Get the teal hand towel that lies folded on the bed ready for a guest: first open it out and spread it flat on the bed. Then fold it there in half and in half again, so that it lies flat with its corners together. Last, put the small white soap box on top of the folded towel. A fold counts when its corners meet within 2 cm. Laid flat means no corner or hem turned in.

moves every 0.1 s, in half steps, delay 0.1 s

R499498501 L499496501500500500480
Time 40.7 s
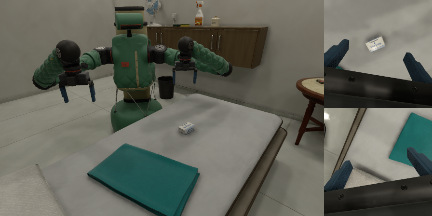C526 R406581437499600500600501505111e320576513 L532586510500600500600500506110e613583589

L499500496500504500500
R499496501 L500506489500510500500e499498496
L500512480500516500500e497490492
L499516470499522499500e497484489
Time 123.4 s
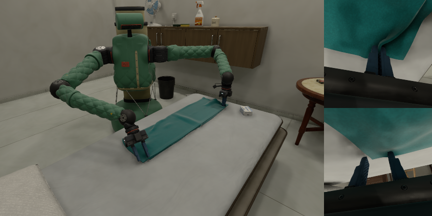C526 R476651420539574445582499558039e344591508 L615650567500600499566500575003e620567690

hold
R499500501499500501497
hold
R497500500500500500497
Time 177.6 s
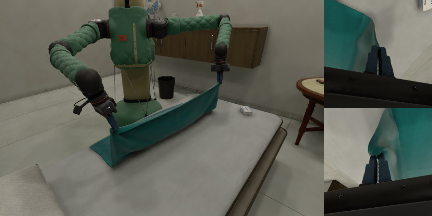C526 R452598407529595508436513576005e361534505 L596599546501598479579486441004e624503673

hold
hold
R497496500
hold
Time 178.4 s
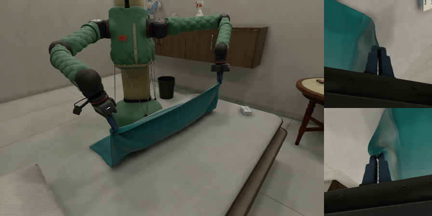C526 R452598407529595508436513576005e361534505 L596599546501598479579486441004e624503673

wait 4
R501500499 L504498499
R506504494 L508502494
R513508490500502500500 L511506489
R516508484499504501500 L516510484
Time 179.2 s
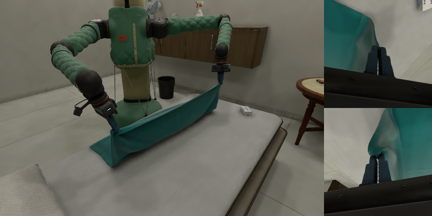C526 R453600406530595508436513576005e363535505 L597600545501598479579486441004e624503672

R518512479499506501500 L518512479503500500500
R525516475499506501500 L520514475
R528520472497506503500 L525520472
R525518475496508504500 L525522475501500499500
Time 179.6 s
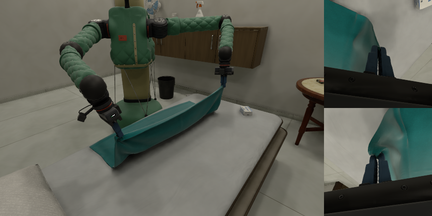C526 R459604400529595507439513578005e375536505 L601604539501598480579487440004e625505667

R516520484 L518520482
R504520496 L508518492
R489510514497496497500 L487514510499500499500
R473500530497490494500 L472506528496500499500
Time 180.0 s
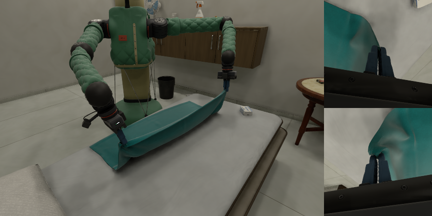C526 R462609397528596505440513579005e389537506 L605610536501598481579487440004e626508662

R462494538500486494500e431514499 L465498538496500499500
R463494540501486496500e442508501 L466498540
R463494540500488497500 L467500538497500500500
R462498541499488496500 L465500535496500499500
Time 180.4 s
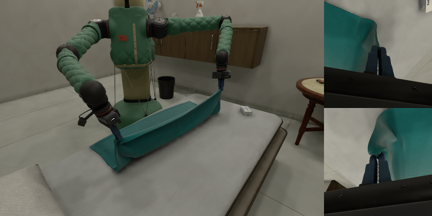C526 R454609405530595507434516573005e369539505 L597611544502598478579485441004e625505667

R462500538500488494500 L465498535496500499500e497498514
R458504537500484494500 L465498535496500499500e497502517
R463508537499478493500 L466506534494500497500
R469512537496474490500 L467514535494498494500
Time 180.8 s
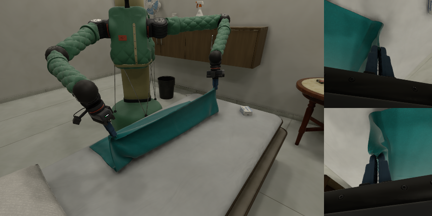C526 R446610413533594509427519566005e353542507 L590611551504597474579481441004e624503673

R470518535496474490500 L472518534493498493500
R467522533496476490500 L472522531493500493500
R469524531496476490500 L473524530493500493500
R470524527496474490500e477522511 L475526528494500494500
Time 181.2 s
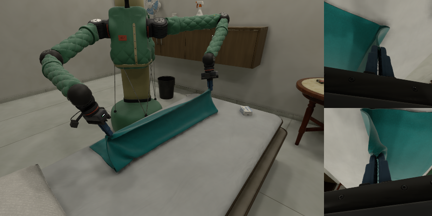C526 R440614420538592513418527551005e342547510 L584616558509595469578474443004e623502675

R473526527496474490500 L475526528494500494500
R472526525494476492500 L476526527493498493500
R470528524494478492500 L476526527493498493500
R467530524494478492500 L475524528493500493500
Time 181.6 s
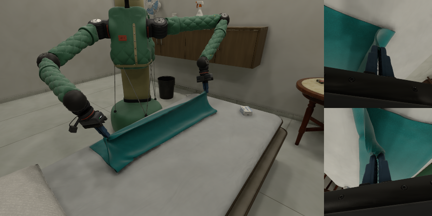C526 R435620425541590516413533536005e334552514 L579622563513593466577469445004e623502675

R470530527494478492500 L475522528494500494500
R470530530494478492500 L475524528496500496500
R469528528494480492500 L473528527496498496500
R472524525494482492500 L473530527497498494500
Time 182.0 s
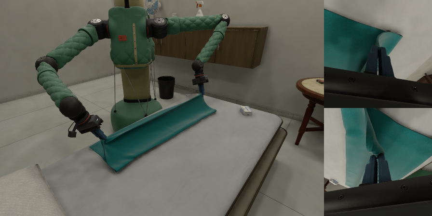C526 R428628431544588520410541518005e327557518 L573629569517591461576463447004e624504673

R470526524494482492500 L473532527497500494500
R469528525494482492500e483520514 L472532528496500496500
R470530527494482492500e483516514 L475528528497500494500
R470528524494482492500e486522517 L477526528497498494500
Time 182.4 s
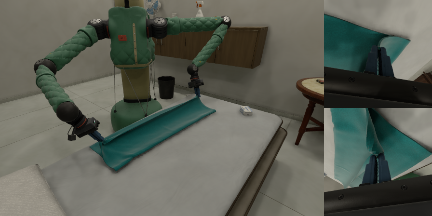C526 R422635437546586523412547504005e321562522 L567636575520589459575459448004e625508667

R472526525494482492500e487522516 L477526525496498496500
R470526527493482493500 L476526527496500496500
R472522525492482492500 L475524528
R475520525494484492500 L477520525
